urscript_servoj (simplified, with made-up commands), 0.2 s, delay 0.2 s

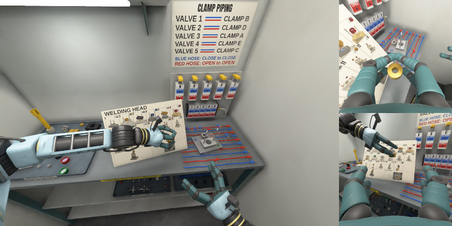R joints -38 37 -22 134 12 10 90, 357 -64 1011, 77 64 7, 64 -77 0, 112, tips 19 -66 131, 19 66 131, -19 66 131, -19 -66 131. L joints 74 63 -89 128 -136 29 -53, 490 62 1057, 57 -65 -50, -75 -66 0, 0, tips 19 5 130, 19 -5 130, -19 -23 131, -19 21 130. Torso joints 759. Base. Camera 137 16 1472, 77 12 -62, 16 -99 0
right: servoj([-0.6614, 0.6523, -0.3861, 2.3431, 0.2090, 0.1675, 1.5776])
right: rq_move(0)
right: set_thumb([0.019, -0.066, 0.131])
right: set_index([0.019, 0.066, 0.131])
right: set_middle([-0.019, 0.066, 0.131])
right: set_ring([-0.019, -0.066, 0.131])
left: servoj([1.2943, 1.1031, -1.5591, 2.2359, -2.3661, 0.4991, -0.9244])
left: rq_move(255)
left: set_thumb([0.019, 0.005, 0.130])
left: set_index([0.019, -0.005, 0.130])
left: set_middle([-0.019, -0.023, 0.131])
left: set_ring([-0.019, 0.021, 0.130])
set_torso([0.759])
set_base([0.000, 0.000, 0.0000])

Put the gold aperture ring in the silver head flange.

right: servoj([-0.6721, 0.6502, -0.3862, 2.3495, 0.2044, 0.1703, 1.5714])
left: servoj([1.2925, 1.1136, -1.5561, 2.2502, -2.3730, 0.5018, -0.9187])
left: set_thumb([0.019, -0.014, 0.119])
left: set_index([0.019, 0.023, 0.111])
left: set_middle([-0.019, 0.008, 0.117])
left: set_ring([-0.019, -0.009, 0.116])
set_base([0.087, -0.055, -0.1841])
